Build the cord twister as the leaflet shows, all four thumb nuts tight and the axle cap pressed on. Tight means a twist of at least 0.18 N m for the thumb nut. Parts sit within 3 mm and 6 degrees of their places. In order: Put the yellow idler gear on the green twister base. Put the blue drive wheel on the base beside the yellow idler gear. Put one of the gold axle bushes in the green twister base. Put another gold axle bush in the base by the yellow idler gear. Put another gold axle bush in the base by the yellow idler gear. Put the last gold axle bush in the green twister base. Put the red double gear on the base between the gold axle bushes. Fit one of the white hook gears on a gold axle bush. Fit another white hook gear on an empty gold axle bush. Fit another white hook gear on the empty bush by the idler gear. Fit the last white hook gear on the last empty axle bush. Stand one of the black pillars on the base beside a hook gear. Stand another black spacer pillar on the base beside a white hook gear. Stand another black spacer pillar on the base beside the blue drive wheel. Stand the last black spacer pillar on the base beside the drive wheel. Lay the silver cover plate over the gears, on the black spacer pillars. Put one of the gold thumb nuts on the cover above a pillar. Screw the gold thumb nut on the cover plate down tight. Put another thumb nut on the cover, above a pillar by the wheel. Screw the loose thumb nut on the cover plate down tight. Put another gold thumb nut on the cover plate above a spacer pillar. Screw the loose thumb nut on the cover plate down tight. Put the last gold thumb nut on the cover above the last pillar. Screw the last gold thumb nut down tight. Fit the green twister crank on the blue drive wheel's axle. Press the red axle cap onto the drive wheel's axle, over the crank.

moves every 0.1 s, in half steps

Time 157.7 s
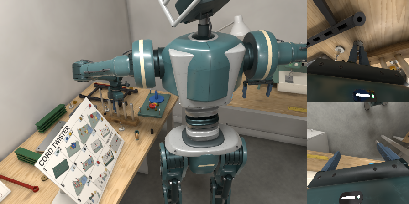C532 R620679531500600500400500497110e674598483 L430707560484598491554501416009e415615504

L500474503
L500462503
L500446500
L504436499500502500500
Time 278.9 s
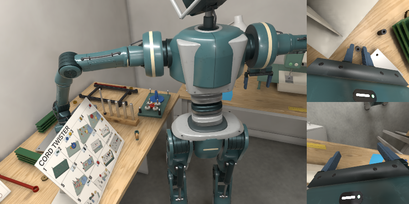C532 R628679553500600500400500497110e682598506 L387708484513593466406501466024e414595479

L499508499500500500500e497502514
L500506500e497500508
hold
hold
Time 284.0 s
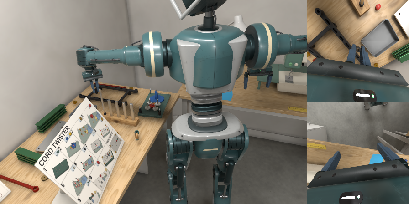C532 R628679553500600500400500497110e682599505 L404684580507598484406501466014e419605521

L561500563
L571498551497500500500
L579498536496500498500
L584500523496500498500
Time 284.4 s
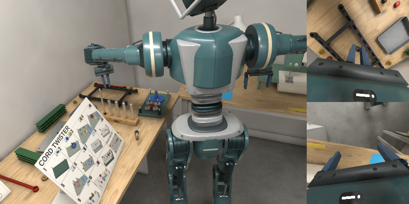C532 R628679553500600500400500497110e682599505 L420684592507598482406501466014e424607531

L584502518494500497500
L584502515494502497500e519500529
L587500515493500498500
L587500518493500498500
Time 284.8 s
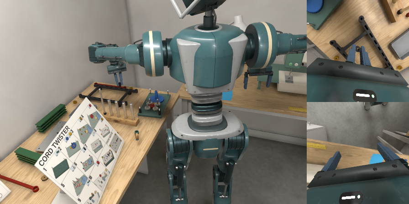C532 R628679553500600500400500497110e682598506 L439684595508597478406500466014e428608537

L590500518493500495500
L591500517493500495500
L587500515494500497500
L586498514494500497500e534502537
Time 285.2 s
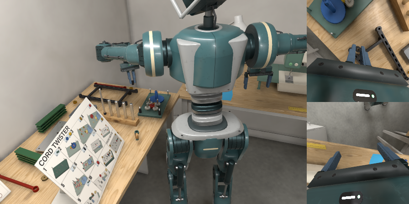C532 R628679553500600500400500497110e682598506 L458684599511596473406501466014e435610544

L587498515493500498500
L587498518493500498500
L587500515494500497500
L585502509494500497500
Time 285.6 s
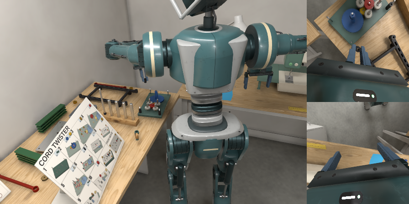C532 R628679553500600500400500497110e682599505 L478684602512594468406501466014e445612553

L579508500
L574512492499500499500
L564514484499500499500e522506512
L557514480e517504509
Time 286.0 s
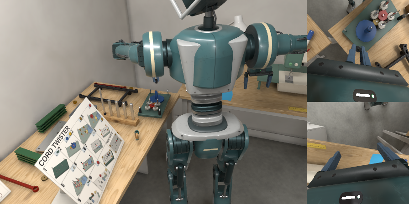C532 R628679553500600500400500497110e682598505 L494686601513593466406501466014e452614557

L550514478
L545516478
L539514480
L533512486
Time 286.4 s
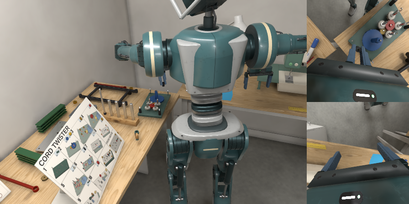C532 R628679553500600500400500497110e682598505 L504690596513593466406501466014e455616557

L527510488
L520508490
L513506491
L509504495
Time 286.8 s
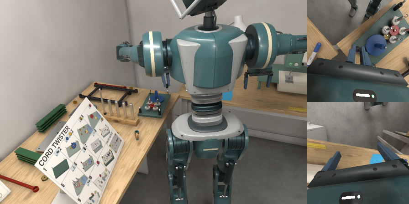C532 R628679553500600500400500497110e682598505 L509691594513593466406501466014e456618558

hold
hold
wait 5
L501502499
L503506500
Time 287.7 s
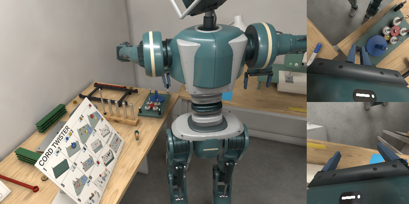C532 R628679553500600500400500497110e682598505 L510692594513593466406501466014e456618558

L503508500
L500508500
L500506500
L500506500
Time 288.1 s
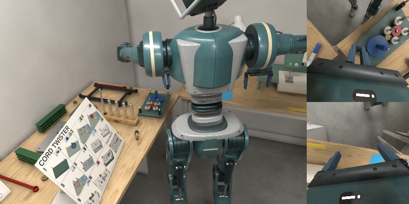C532 R628679553500600500400500497110e682598505 L510693594513593466406501466014e457619558

L500506500
L500510500
L500512500
L500512500
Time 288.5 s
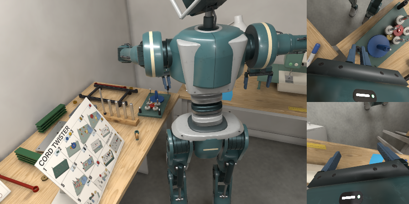C532 R628679553500600500400500497110e682598505 L510695594513593466406501466014e458620558

L500510500
L500510500
L500510500
L500510500
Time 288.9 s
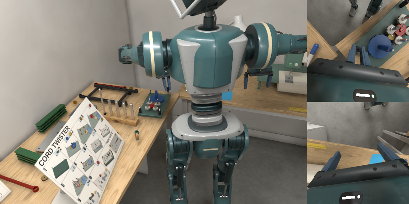C532 R628679553500600500400500497110e682598505 L510698594513593466406501466014e459621558

L500510500
L500512500
L500512500
L500510500
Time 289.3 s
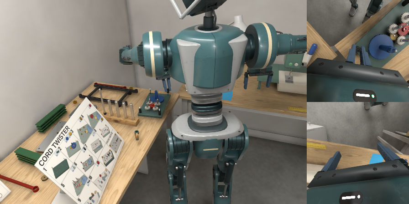C532 R628679553500600500400500497110e682598505 L510700594513593466406501466014e459622558

L500510500
L500512500
L500512500
L500510500
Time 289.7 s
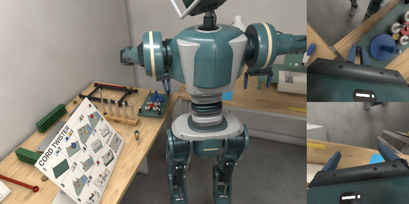C532 R628679553500600500400500497110e682598505 L510703594513593466406501466014e460623557

L500510500
L500512500e506500503
L500508500
L500502500
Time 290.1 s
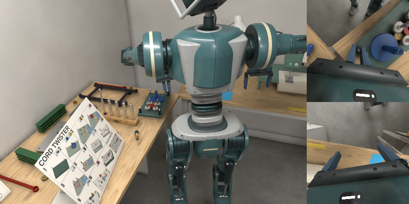C532 R628679553500600500400500497110e682598505 L510705594513593466406501466014e461624558

hold
hold
L500500500500500500510
hold
hold
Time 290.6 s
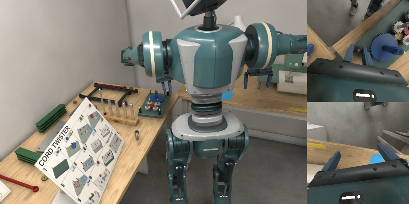C532 R628679553500600500400500497110e682598505 L510705594513593466406501466024e461624558

hold
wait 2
L500494500
L499484499
L500472500
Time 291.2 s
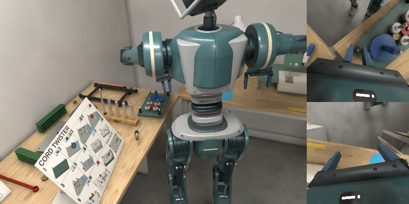C532 R628679553500600500400500497110e682598505 L510703593513593466406501466024e460623558

L500460503
L497446503
L489438502
L467438509501502501500
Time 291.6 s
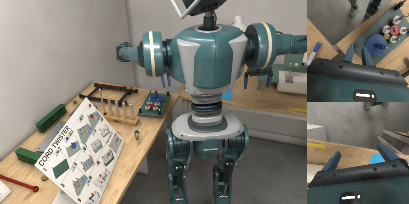C532 R628679553500600500400500497110e682598505 L509692594513593466406501466024e456618558

L446446512504504502500e461462490
L427466515507504502500
L417486519508504503500
L411496519508506503500
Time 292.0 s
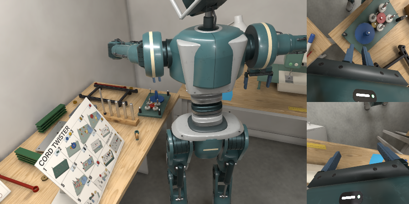C532 R628679553500600500400500497110e682599505 L491684598510595472405501470024e447612554

L412500516507506502500
L410500512506504503500
L411500506506504503500e467486476
L411502501506506503500
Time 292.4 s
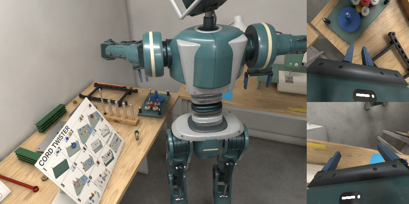C532 R628679553500600500400500497110e682599505 L472684600508597476404501474024e440610549

L413502493504504502500
L414502489504504502500
L413502488504504502500
L411502486503504500500
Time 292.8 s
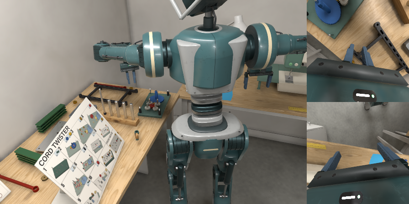C532 R628679553500600500400500497110e682599505 L452684598506597478403501477024e432609541

L412502484503504500500
L412502484504504502500e476490471
L413502482504504502500e480488475
L412500484
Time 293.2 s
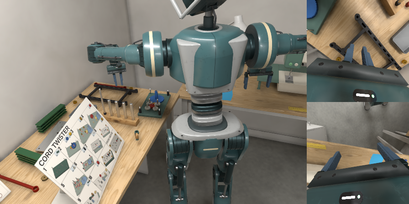C532 R628679553500600500400500497110e682598505 L433685594505598481402501480024e427607535

L412502484501504501500
L413500482503504503500
L415498475504504502500
L419498465
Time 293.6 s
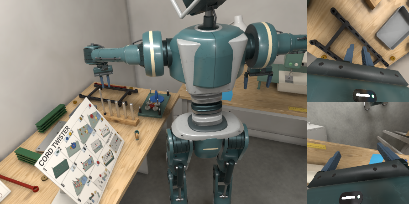C532 R628679553500600500400500497110e682598506 L414685589504598483402501482024e424607530

L427498456500502500500
L437498446497502500500
L447498437
L451496429497500500500
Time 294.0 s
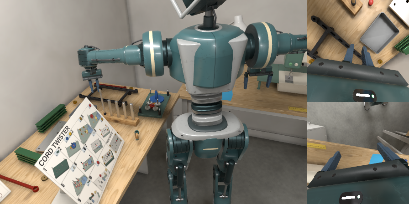C532 R628679553500600500400500497110e682598506 L400684577504598481401501483024e419605521

L452494424494500500500
L452496422
L451496423496500498500
L448496423496500498500
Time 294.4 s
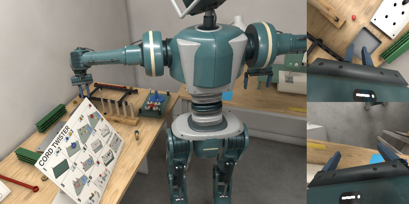C532 R628679553500600500400500497110e682598506 L389683560505597478401501483024e415603509

L451496423494500500500
L454496423
L457496423496500498500
L455496422494500500500
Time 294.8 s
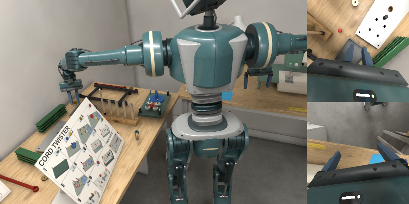C532 R628679553500600500400500497110e682598506 L379682542505597475401501483024e413600500

L455496422494500500500
L462498421494500500500
L471500418494500500500
L481504414493500498500e500488456
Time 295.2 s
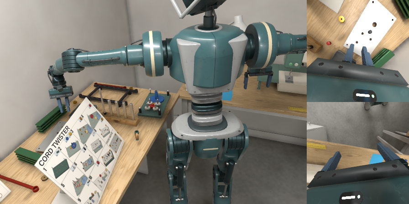C532 R628679553500600500400500497110e682598506 L371682524506596471401501483024e413597492

Re500506497 L492508412493500498500e502490455
L502510411492500500500e503484453
L507510413492500500500e503482456
L509514410490500498500
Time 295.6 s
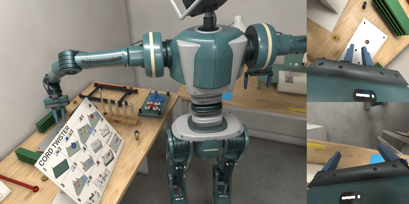C532 R628679553500600500400500497110e682599505 L372684505506593465401500483024e413593481

L509514413490500498500
L508512411490500498500
L508512411492500497500
L511516417493500498500
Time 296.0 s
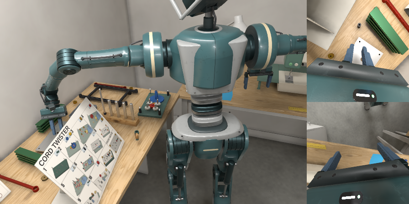C532 R628679553500600500400500497110e682599505 L374688485508591459401501484024e415590475

L513520423492500500500
L513524431
L512528442496500498500
L510530452e500508497
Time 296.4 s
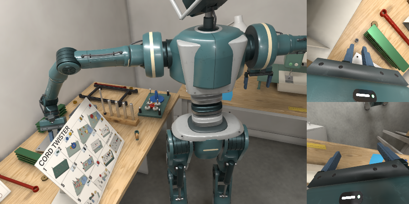C532 R628679553500600500400500497110e682599505 L376693471508589455401501483024e416588473

L509528462
L508526473
L509522481
L506516489499500501500
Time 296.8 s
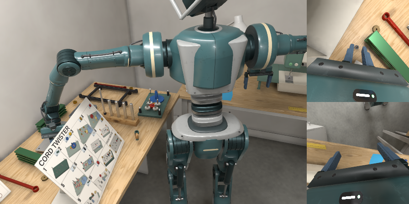C532 R628679553500600500400500497110e682599505 L378699465508589455401501483024e415590473

L503510492
hold
hold
L500500500
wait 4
L500502500
L500506500
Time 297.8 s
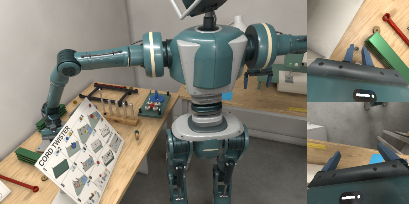C532 R628679553500600500400500497110e682599505 L378700464508589454401500483024e415591474

L500508500
L500510500
L500512500
L500512500
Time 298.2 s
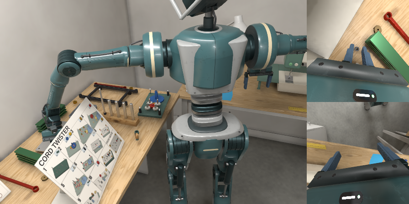C532 R628679553500600500400500497110e682599505 L378702464508589454401500483024e414592476

L500510500
L500510500e496506520
L500512500
L501512501
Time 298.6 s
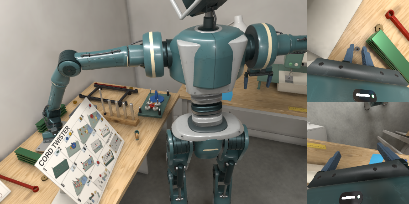C532 R628679553500600500400500497110e682599505 L379705464508589454401500483024e414594479

L500510500
L500510500
L500512500
L500512500
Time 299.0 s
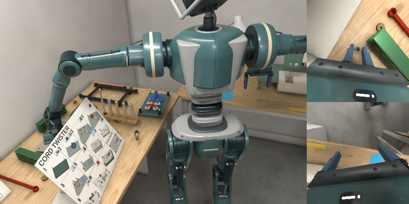C532 R628679553500600500400500497110e682599505 L379707464508589454401500483024e413595482

L500512500
L500508500
L500506500
L500504500
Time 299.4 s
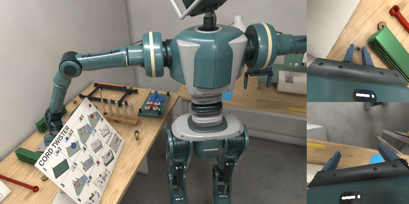C532 R628679553500600500400500497110e682599505 L379709464508589454401500483024e413597484

hold
hold
L500500500500500497497
hold
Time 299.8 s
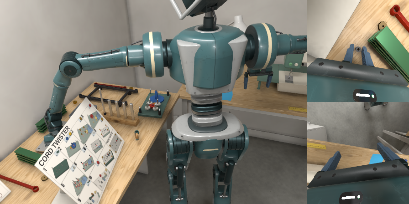C532 R628679553500600500400500497110e682599505 L379709464509588454401501483024e413597485

L501500501500500500500
L500500500500500500497
hold
L500500500500500500497
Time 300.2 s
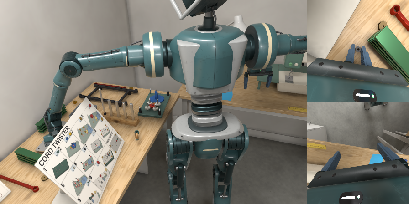C532 R628679553500600500400500497110e682599505 L379709464509589454401501483018e413597485

hold
L500500500500500500497
hold
L500500500500500500497
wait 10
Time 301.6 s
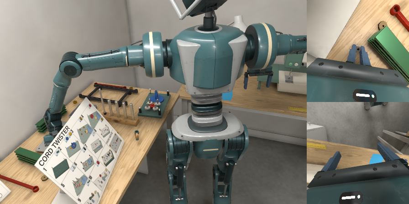C532 R628679553500600500400500497110e682599505 L379709464509589454401501483013e413597485

L500494503e499494501
L497486506e500486494
Re500500500 L498474510e502478485
L498464513e504472475
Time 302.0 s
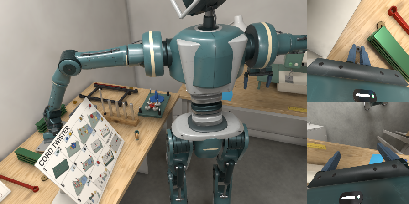C532 R628679553500600500400500497110e682598506 L378705466509588454401501483013e413595483

L495452524e507468469
L493446537501500501500e507468469
L494446549503500500500
L494452565506500500500
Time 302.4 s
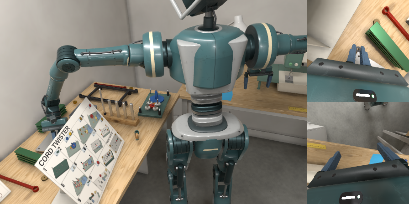C532 R628679553500600500400500497110e682599505 L377693475508589456401501483013e415588477

L494466579507498502500
L494480585508498500500
L493488587508500500500
L491490590510500502500
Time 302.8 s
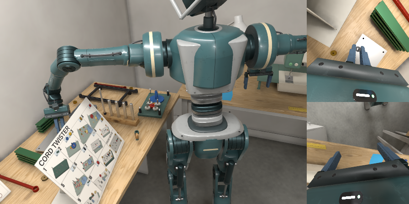C532 R628679553500600500400500497110e682599505 L375689494507592462401501483013e414588478

L491490587510500502500
L492490589508500500500
L491490587507500502500
L492490586508500503500
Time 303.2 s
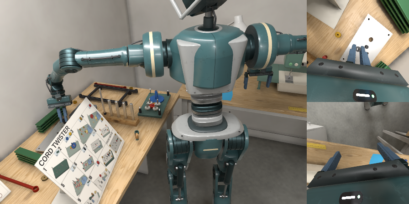C532 R628679553500600500400500497110e682599505 L373686513506594468401501483013e413593485

L498492586510500502500
L508494585508498500500
L519496586507496502500
L529498585506494503500
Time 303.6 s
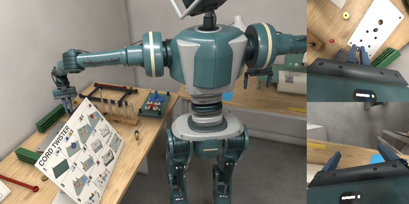C532 R628679553500600500400500497110e682599505 L376685532506596473402501481013e413598493

L538498579504494502500
L543498577504492502500
L546500577504492502500
L545502578506492500500
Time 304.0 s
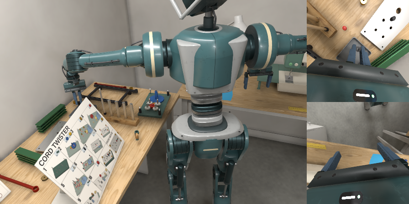C532 R628679553500600500400500497110e682599505 L386685550506597477403500475013e413602500

L545500578506492500500
L545498575503492500500e509510546
L548498576504494502500
L548498578504492502500
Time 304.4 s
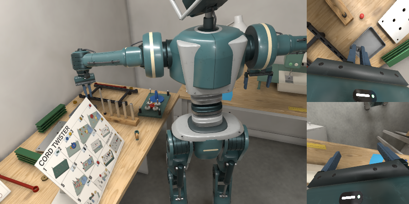C532 R628679553500600500400500497110e682599505 L396684567507598480405501470013e415604510

L546502577504492502500
L546502577504492502500
L549500574503492500500
L552500572503492500500
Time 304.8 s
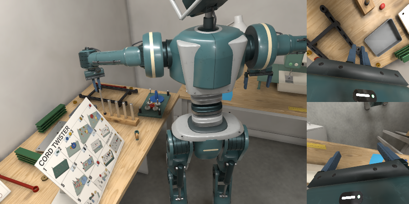C532 R628679553500600500400500497110e682599505 L407684583508598483407501463013e420608522

L561502561500492500500
L569502548496490498500
L575504534492490497500
L581504523490490495500
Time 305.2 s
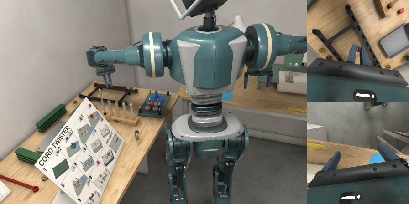C532 R628679553500600500400500497110e682599505 L422685593510597479410501457013e426611532

L584504518490490495500
L587504518490490495500e524504532
L591504519490490493500
L590504521490490493500
